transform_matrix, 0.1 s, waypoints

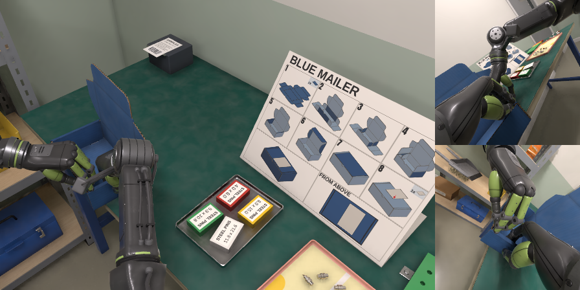R 501 -109 837, 3 6 -100, 41 91 7, 3, tips 16 43 121, 22 61 125, 7 61 125, -10 44 56, -22 41 51. L 460 -71 874, 25 -43 -87, -44 75 -50, 0, tips 15 -44 123, 25 -52 126, 7 -51 126, -10 -41 62, -21 -40 56. Base. Camera 106 -575 1506, 65 32 -69, 44 -90 0
right matrix: -0.912 0.409 0.033 0.501 0.411 0.910 0.063 -0.109 -0.004 0.071 -0.997 0.837; gripper: 0.003; thumb: 0.016 0.043 0.121; index: 0.022 0.061 0.125; middle: 0.007 0.061 0.125; ring: -0.010 0.044 0.056; little: -0.022 0.041 0.051
left matrix: -0.863 -0.439 0.250 0.460 -0.505 0.749 -0.429 -0.071 0.002 -0.497 -0.868 0.874; gripper: 0.000; thumb: 0.015 -0.044 0.123; index: 0.025 -0.052 0.126; middle: 0.007 -0.051 0.126; ring: -0.010 -0.041 0.062; little: -0.021 -0.040 0.056
base: 0.000 0.000 0.000

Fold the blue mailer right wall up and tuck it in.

right matrix: -0.913 0.409 0.015 0.499 0.409 0.911 0.061 -0.108 0.012 0.062 -0.998 0.826; gripper: 0.001; thumb: 0.019 0.069 0.107; index: 0.021 0.040 0.117; middle: 0.006 0.045 0.117; ring: -0.010 0.044 0.055; little: -0.021 0.041 0.051
left matrix: -0.863 -0.448 0.231 0.459 -0.505 0.765 -0.400 -0.071 0.002 -0.462 -0.887 0.854; thumb: 0.016 -0.048 0.122; index: 0.022 -0.043 0.123; middle: 0.005 -0.044 0.123; little: -0.020 -0.040 0.056
base: 0.000 0.000 -0.001
